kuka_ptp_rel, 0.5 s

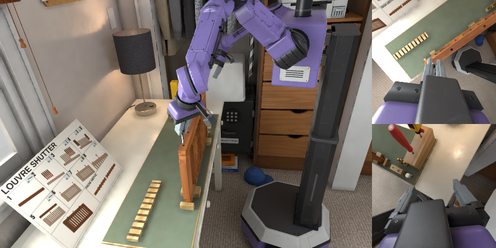R joints 107 64 52 108 -63 -37 -9, 532 -210 201, 32 50 -81, 76 -64 -10, 94. L joints 140 17 -70 100 -144 86 22, 337 601 326, 36 -23 -90, -53 -85 0, 10. Torso joints 841. Base. Camera 5 1208 746, 40 -77 -50, -91 -41 -9

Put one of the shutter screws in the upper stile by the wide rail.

R: PTP_REL {A1 -0.06, A2 -0.05, A3 0.04, A4 -0.10, A5 0.10, A6 -0.01, A7 -0.09}
L: PTP_REL {A1 -0.97, A2 -1.17, A3 0.42, A4 1.80, A5 2.75, A6 -3.14, A7 -0.41}
L: GRIP(0.0)
